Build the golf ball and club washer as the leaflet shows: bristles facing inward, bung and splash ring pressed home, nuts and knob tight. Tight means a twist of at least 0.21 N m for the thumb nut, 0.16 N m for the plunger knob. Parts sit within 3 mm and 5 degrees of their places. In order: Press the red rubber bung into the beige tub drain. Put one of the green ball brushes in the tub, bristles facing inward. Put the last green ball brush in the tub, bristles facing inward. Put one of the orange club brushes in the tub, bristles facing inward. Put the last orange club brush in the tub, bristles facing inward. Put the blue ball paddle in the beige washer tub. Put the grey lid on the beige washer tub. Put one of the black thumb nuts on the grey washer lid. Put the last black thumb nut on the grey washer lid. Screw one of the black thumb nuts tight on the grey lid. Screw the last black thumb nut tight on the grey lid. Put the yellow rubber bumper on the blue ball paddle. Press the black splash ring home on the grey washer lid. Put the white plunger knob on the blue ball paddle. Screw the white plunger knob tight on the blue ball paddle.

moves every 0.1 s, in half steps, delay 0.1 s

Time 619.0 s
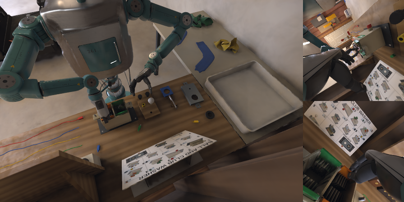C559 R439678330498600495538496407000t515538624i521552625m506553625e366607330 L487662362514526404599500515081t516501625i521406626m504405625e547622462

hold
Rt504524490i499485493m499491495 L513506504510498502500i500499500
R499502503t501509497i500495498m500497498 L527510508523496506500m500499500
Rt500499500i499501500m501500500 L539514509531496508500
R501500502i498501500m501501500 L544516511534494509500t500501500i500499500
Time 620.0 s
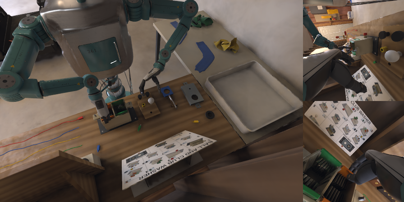C559 R439677331498600496538497407016t515530624i521561625m506561625e366606330 L501670367515563424597504522083t516502625i521404626m504404625e551602460

R500484500i500507500m499507500 L531510507521494505500
Rm499503500 L517506502513496502500
hold
hold
L500500500
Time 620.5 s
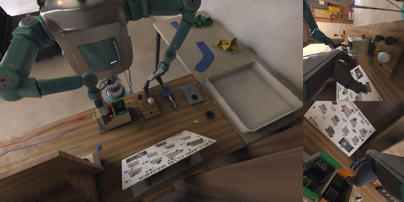C559 R439675331498600496537497407028t515525624i521568625m504568625e366605329 L505671368514571431597505525083t516502625i521404626m504404625e551596457

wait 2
Le500504504
Le499502503
Le499502503
Re503492501 Le500510509
Le499500503
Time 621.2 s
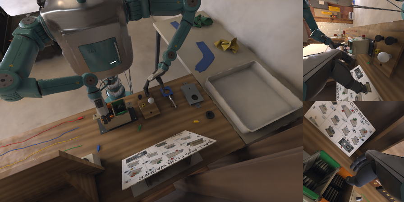C559 R439675331498600496537497407028t515525624i521568625m504568625e366605329 L505671368515571431597505525083t516502625i521404626m504404625e551596457

Le499504503
Le499520516
Le499526519
R500500500 Le497534524
Le496542531
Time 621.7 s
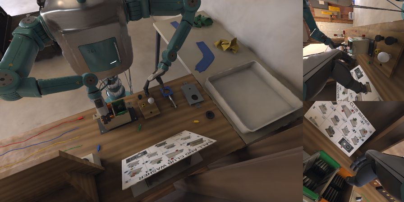C559 R439675331498600496538497407028t515525624i521568625m504568625e367604329 L505671368515571431597505525083t516502625i521404626m504404625e551596457

Le496550536
Le494560541
Le500502504
Re500498500 Le491574552
Le490582555
R500494500 L508506511507502501500t500501500i500499500m500499500
R500480500 L529510521521502505500e491538539
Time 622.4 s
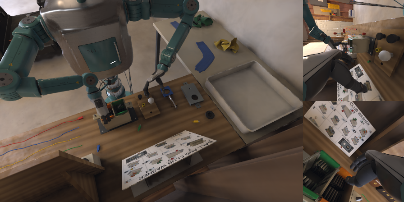C559 R439675331498600496538497407028t515525624i521568625m504568625e367604329 L506672367516572432596504527084t516503625i521404626m504404625e551605462

R502464499 L543514518532500510500i500499500
R502454499 L548516511536496513500
R502450499 L548518506536494513500t500501500i500499500m500499500
R503448501 L548520511537492510500
R503450501 L548522514537492510500t500501500i500499500m500499500
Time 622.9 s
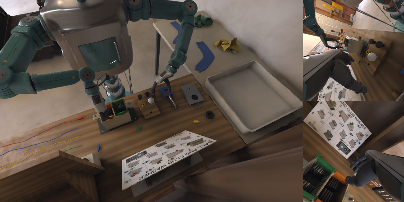C559 R440663331498600496537497407028t515525624i521568625m504568625e365597329 L518677372510590458595504532087t515504625i521402626m504402626e550607462

R502452499 L548520511537492510500m500499500
R500456500501500502500 L548520509537494510500t500501500i500499500m500499500
R498460501 L547520507537494510500
R498468501 L544520506536494508500m500499500
R498476501 L537518506531494507500
